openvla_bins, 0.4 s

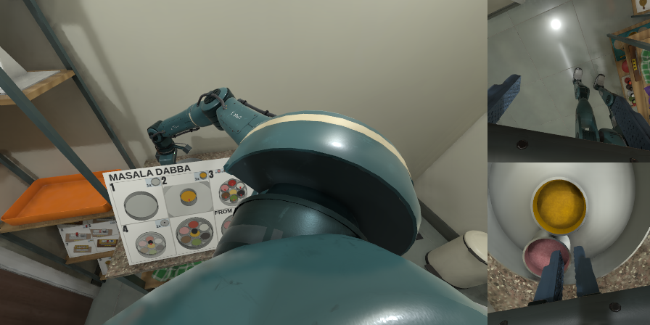R -301 41 756, -1 73 69, 18 68 -71, 14. L -508 280 -37, 0 73 68, 41 -62 67, 110. Base. Head -66 43. Camera 1443, 0 -73 -68

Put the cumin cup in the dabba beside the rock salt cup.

163 104 115 128 128 128 56 128 128 128 128 128 128 255 128 128 128 128 128
